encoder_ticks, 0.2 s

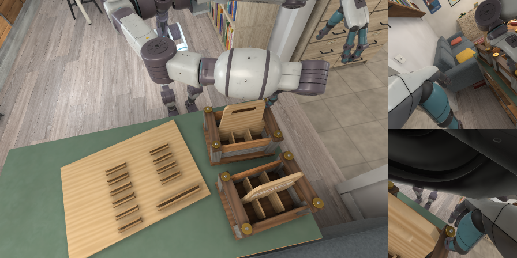R joints 128 -7 -88 50 127 -107 -109, 713 236 914, -2 2 -100, -99 12 3, 38, tips 22 29 153, 33 87 154, 9 87 154. L joints 83 72 -13 110 71 -93 24, 679 500 1045, 0 1 -100, -100 -1 0, 119, tips 21 14 152, 30 -130 154, 6 -130 154. Torso joints 281. Camera 1088 -155 1523, -49 11 -86, 34 94 -7
3510,1965,1050,2618,3494,827,803,38,22,29,153,33,87,154,9,87,154,2989,2864,1895,3305,2861,986,2317,119,21,14,152,30,-130,154,6,-130,154,281

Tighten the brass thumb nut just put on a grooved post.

3515,1959,1043,2616,3480,825,803,35,21,31,153,33,86,154,9,86,154,2986,2865,1897,3304,2862,988,2316,119,21,14,152,30,-130,154,6,-130,154,281
